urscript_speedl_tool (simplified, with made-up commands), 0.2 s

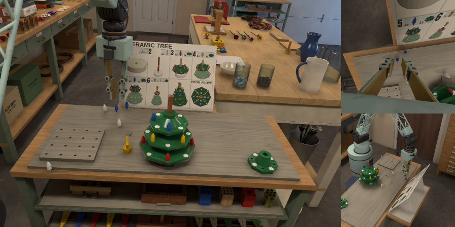R -191 519 977, 0 100 -3, 96 -1 -29, 28. Camera 613, 3 52 85, 100 -6 0

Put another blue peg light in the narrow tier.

speedl(in_tool([0.002, -0.005, 0.013, 0.00, 0.00, 0.00]), a=5)
rq_move(215)
